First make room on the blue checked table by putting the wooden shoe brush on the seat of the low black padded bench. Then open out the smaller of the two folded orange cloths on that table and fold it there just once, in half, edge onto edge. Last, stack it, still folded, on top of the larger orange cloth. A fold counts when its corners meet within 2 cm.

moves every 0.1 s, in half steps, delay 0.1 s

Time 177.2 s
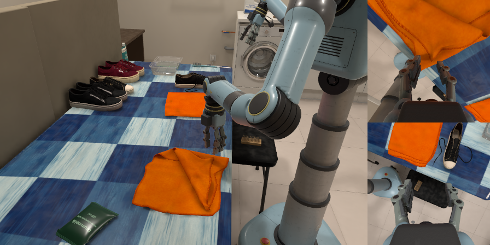C529 R581582628458590492472496596075e645565572 L526639458501600494436505576040e549568387

L506504529508480501500
hold
hold
hold
hold
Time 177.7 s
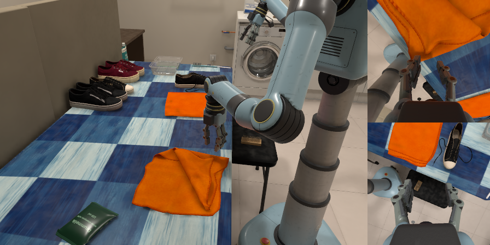C529 R581582628458590492472496596075e645565572 L527640464501600500424501565040e553573390

L492518487500494500500
L482538476500488500500
L482546474500488500500
L487542482502490500500
L495538491
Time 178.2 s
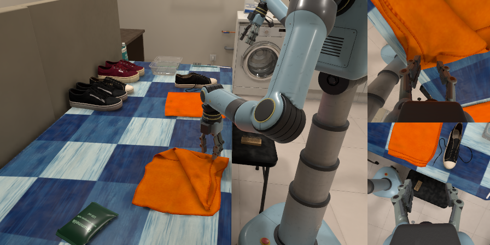C529 R581582628458590492472496596075e645565572 L524648460501600500420501560040e553572389

L499532496500498502500
L500520500
hold
hold
hold
L500502500
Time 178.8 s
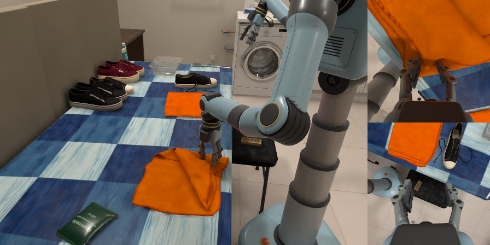C529 R581582628458590492472496596075e645565572 L523654460500600500419500559040e557575391

L500506500
hold
hold
hold
L502500498500500500490
L502500500500500500490
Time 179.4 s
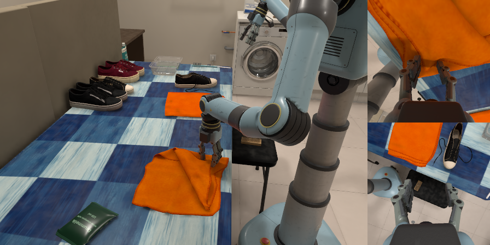C529 R581582628458590492472496596075e645565572 L523654460500600500419500559040e557576391

L500500500500500500490
L500500500500500500490
L500500500500500500490
L500500500500500500490
L500500500500500500490
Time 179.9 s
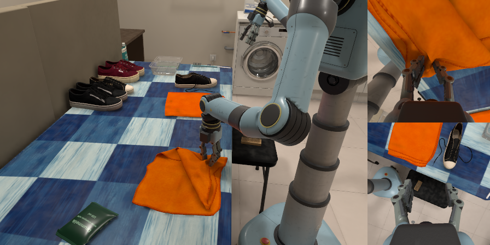C529 R581582628458590492472496596075e645565572 L523654460500600500419500559020e557576391

L500500500500500500490
L500500500500500500493
L500500498500500500495
hold
hold
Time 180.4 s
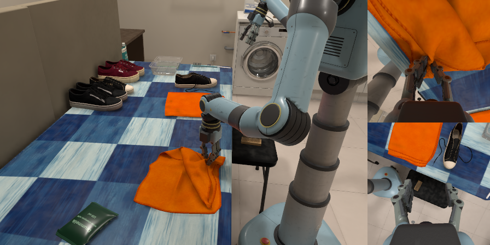C529 R581582628458590492472496596075e645565572 L523654460500600500419500558007e557576391

L502502500
hold
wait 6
L500500500500500500537
hold
hold
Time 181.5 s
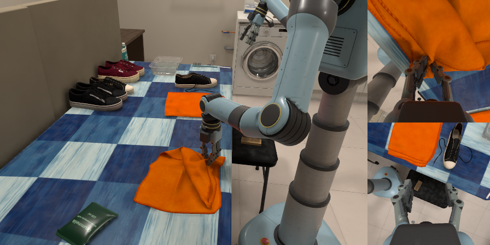C529 R581582628458590492472496596075e645565572 L523654460500600500419500558010e557576391

hold
hold
hold
hold
hold
L500482500
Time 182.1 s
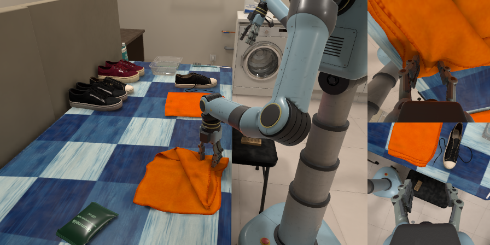C529 R581582628458590492472496596075e645565572 L523654460500600500419500558044e557576391

L500466498
L493476495
L487498492
L489516494
L496524499
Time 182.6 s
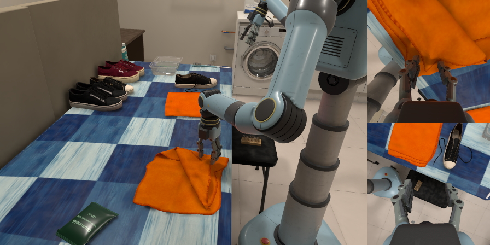C529 R581582628458590492472496596075e645565572 L521651458500600500419500558044e553572389

L502516500
hold
L502500498
hold
L500500500
hold
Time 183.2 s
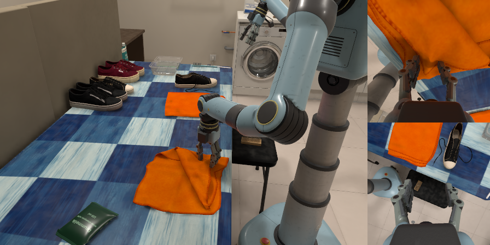C529 R581582628458590492472496596075e645565572 L521654458500600500419500558044e555574390

L500500500500500500490
L500500500500500500490
L500500500500500500490
L500498500500500500490
L500498498500500500490
L500500498500500500490
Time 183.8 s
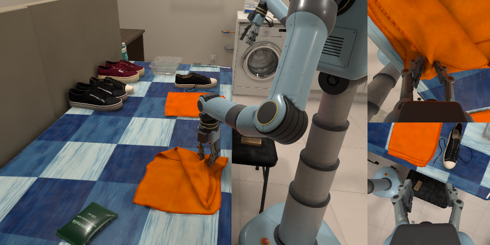C529 R581582628458590492472496596075e645565572 L521654458500600500419500558024e555574390

L502500500500500500490
L502500500500500500491
L500498500500500500493
L500500500500500500495
hold
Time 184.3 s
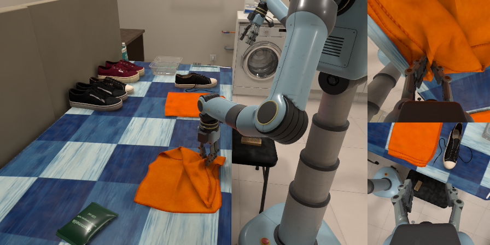C529 R581582628458590492472496596075e645565572 L521654458500600500419500558007e555574390

hold
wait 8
L500500500500500500540
L500500500500500500540
L500500500500500500540
L500498500500500500535
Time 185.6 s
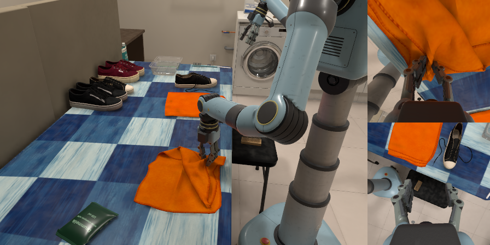C529 R581582628458590492472496596075e645565572 L521654458500600500419500558019e555574390

hold
hold
hold
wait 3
L502482500500496500500
L504466501500490500500
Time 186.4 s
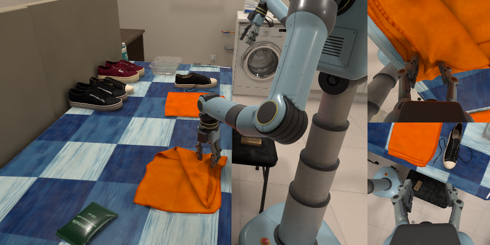C529 R581582628458590492472496596075e645565572 L521654458500600500419500558049e555574390

L509472507500480500500
L512488510500472498500
L507498507500478498500
hold
hold
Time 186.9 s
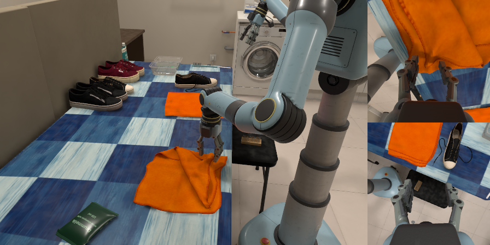C529 R581582628458590492472496596075e645565572 L523649460501600500410501544049e553572389

hold
L500510502
L501522506
L501528506
L501526506
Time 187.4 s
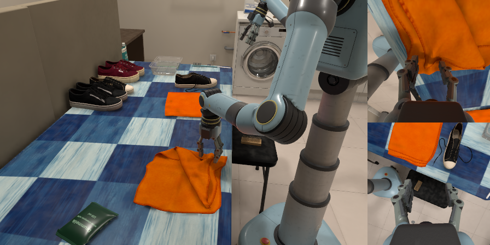C529 R581582628458590492472496596075e645565572 L523651460501600500410501544049e555574391

L501516504
L500504502500500502500
hold
hold
L500502498500500500517
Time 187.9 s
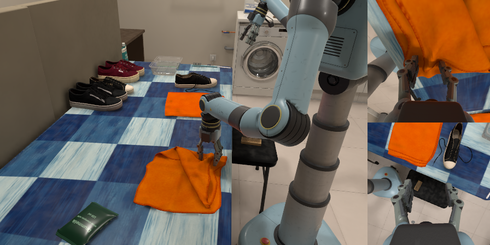C529 R581582628458590492472496596075e645565572 L523655461500600500410500544049e558577393

hold
hold
hold
hold
hold
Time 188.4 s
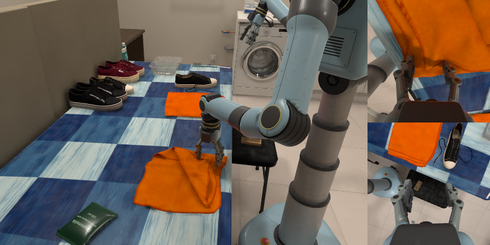C529 R581582628458590492472496596075e645565572 L523655461500600500410500544066e558577393

hold
L502478500
L502458500
L500466500
hold
hold
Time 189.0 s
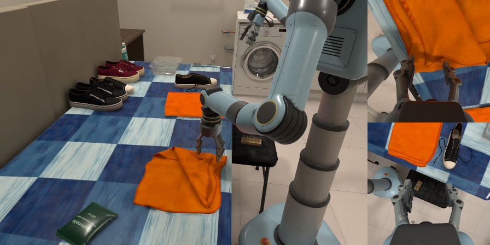C529 R581582628458590492472496596075e645565572 L523649461500600500410500544066e555574390

hold
L500498500500500500471
hold
hold
hold
hold
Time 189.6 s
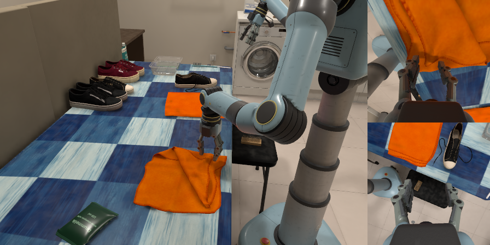C529 R581582628458590492472496596075e645565572 L523649461500600500410500543039e554574390

hold
L500500498
L488502490
L477506483
L480516485
L491522493
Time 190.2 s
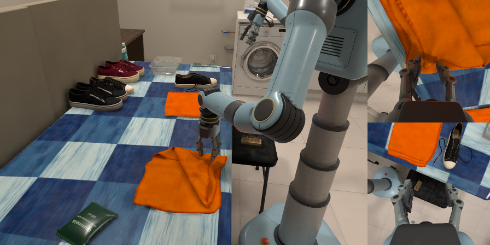C529 R581582628458590492472496596075e645565572 L521650459500600500410500543037e552572389

L500516498
hold
hold
hold
L500500500500500500463
hold
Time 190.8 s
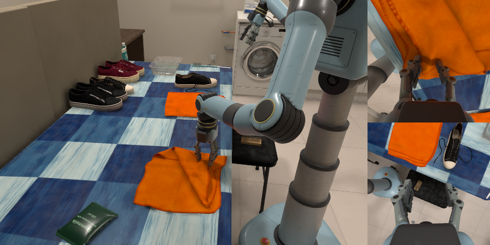C529 R581582628458590492472496596075e645565572 L520653458500600500410500544037e553573390

hold
L500498500
hold
hold
hold
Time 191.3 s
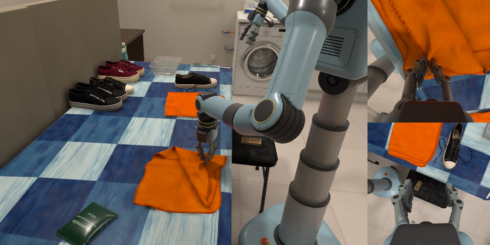C529 R581582628458590492472496596075e645565572 L520653459500600500410500544004e553573390

hold
hold
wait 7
L497484492
L494468487500502500500
L489458481500506500500
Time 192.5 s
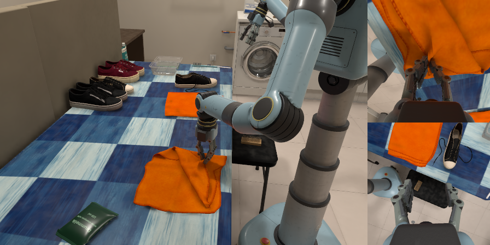C529 R581582628458590492472496596075e645565572 L519652458500600500410500543003e552572389

L485458480500510500500
L485460480500510498500
L487466482500510498500
L492480489
L497492496
